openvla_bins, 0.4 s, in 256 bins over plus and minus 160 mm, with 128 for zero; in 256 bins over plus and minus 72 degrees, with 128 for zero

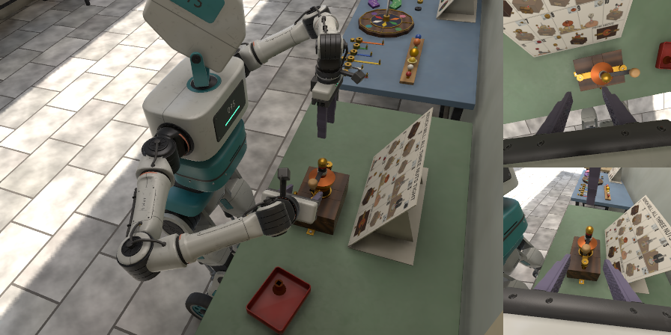R 140 68 1087, 37 -15 92, 92 22 -33, 70. L 220 -122 1209, 9 71 70, -44 66 -61, 64. Base. Camera 1093, -8 -70 -71

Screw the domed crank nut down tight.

127 128 125 128 128 128 140 140 85 156 128 128 128 140 128 128 128
